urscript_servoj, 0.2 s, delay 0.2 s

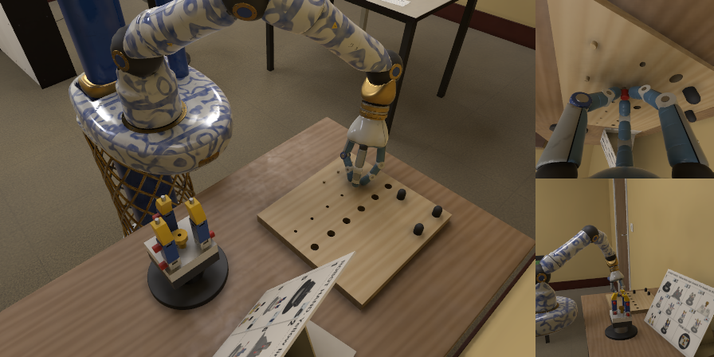R joints -17 54 35 87 -56 67 78, 509 256 42, 17 -34 -93, 98 -3 19, 13, tips 0 -15 146, 13 8 147, -12 7 147. Torso joints 570. Base. Camera 873 -322 704, -54 45 -71, 66 75 -2
servoj([-0.2962, 0.9413, 0.6173, 1.5135, -0.9724, 1.1620, 1.3600])
rq_move(231)
set_thumb([0.000, -0.015, 0.146])
set_index([0.013, 0.008, 0.147])
set_middle([-0.012, 0.007, 0.147])
set_torso([0.570])
set_base([0.000, 0.000, 0.0000])

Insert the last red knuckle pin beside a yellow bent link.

rq_move(255)
set_thumb([0.000, -0.008, 0.143])
set_index([0.003, 0.002, 0.141])
set_middle([-0.001, 0.001, 0.142])
